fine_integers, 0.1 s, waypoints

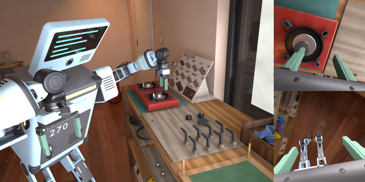R 352 -175 1110, 0 0 -100, 0 -100 0, 110. L 259 619 1040, 0 0 -100, 78 -62 0, 69. Base. Camera 929 -491 1479, -59 74 -33, 79 60 -8
35179,-17497,110985,31413,2,13,11000,25917,61929,104034,-28261,-13642,-41,6938,0,0,0

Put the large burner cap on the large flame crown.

35109,-17413,111046,31417,3,10,11000,33774,59020,103610,-28249,-13671,-29,6938,0,-14,10
